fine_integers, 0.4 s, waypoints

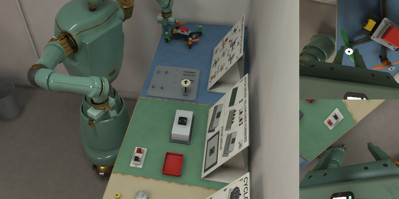R 539 -435 1067, 0 0 -100, 0 -100 0, 110. L 201 491 928, 0 0 -100, 94 34 0, 30. Base. Camera 1234 -983 2006, -46 56 -68, 80 60 -4
53871,-43487,106680,-31413,8,10,11000,20143,49140,92839,-18049,-25710,21,2981,0,0,0

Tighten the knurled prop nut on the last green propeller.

53890,-43463,106632,-31410,9,13,11000,20154,49113,92776,-18114,-25667,12,2481,32,31,-1
